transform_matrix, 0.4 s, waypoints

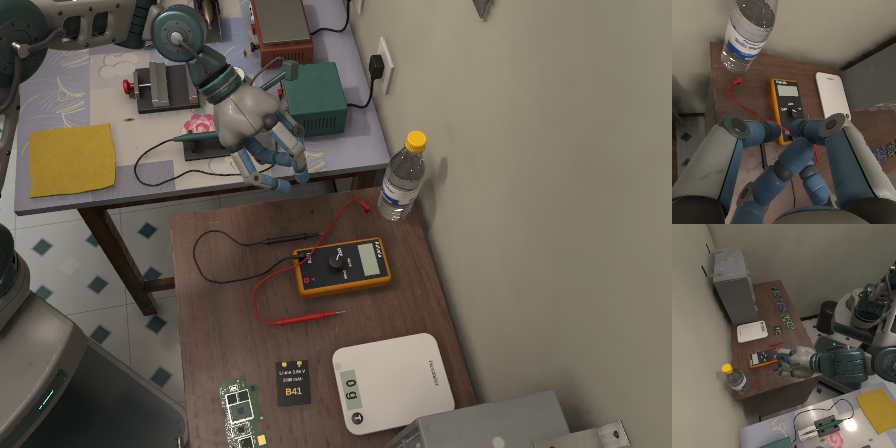R 266 553 157, 73 -1 -68, -1 -100 1, 21, tips 0 -18 157, 21 0 159, 0 22 158, 22 0 122. Camera 544 138 923, -20 44 -88, 83 54 8
matrix: 0.678 -0.009 0.735 0.266 -0.002 -1.000 -0.010 0.553 0.735 0.005 -0.678 0.157; gripper: 0.021; thumb: 0.000 -0.018 0.157; index: 0.021 0.000 0.159; middle: 0.000 0.022 0.158; ring: 0.022 0.000 0.122

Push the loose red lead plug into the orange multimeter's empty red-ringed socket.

matrix: 0.707 0.069 0.704 0.293 0.049 -0.998 0.049 0.632 0.705 0.000 -0.709 0.085; index: 0.018 0.000 0.158; middle: 0.000 0.023 0.158; ring: 0.025 0.000 0.111
